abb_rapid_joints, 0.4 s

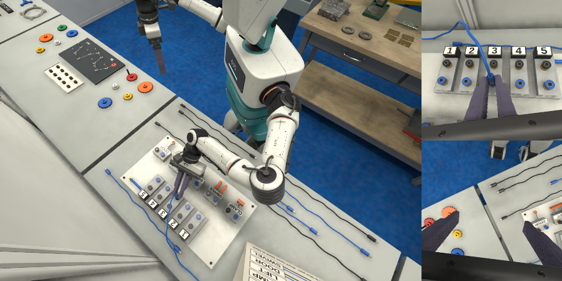R joints 115 30 -76 90 -66 115 -112, 419 -136 1176, 0 0 -100, 0 100 0, 128. L joints 109 55 -124 125 -129 87 -61, 484 347 926, 47 44 -76, 68 -73 0, 14. Torso joints 355. Base. Camera 430 606 1767, -15 -47 -87, -96 29 0
T_ROB_R: MoveAbsJ [115.1,29.9,-76.5,89.8,-66.2,114.8,-112.2], vmax, fine, tool0;
T_ROB_R: g_MoveTo 128.0;
T_ROB_L: MoveAbsJ [108.7,54.6,-123.6,125.1,-128.9,86.6,-61.2], vmax, fine, tool0;
T_ROB_L: g_MoveTo 14.5;
Set_torso [354.9];
Set_base [0.0,0.0,0.0];

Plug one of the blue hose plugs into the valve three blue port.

T_ROB_R: MoveAbsJ [115.1,29.9,-76.5,89.7,-66.2,114.8,-112.3], vmax, fine, tool0;
T_ROB_L: MoveAbsJ [108.3,54.7,-123.8,125.0,-129.4,86.0,-61.3], vmax, fine, tool0;
T_ROB_L: g_MoveTo 0.0;
Set_base [-0.2,0.0,0.0];
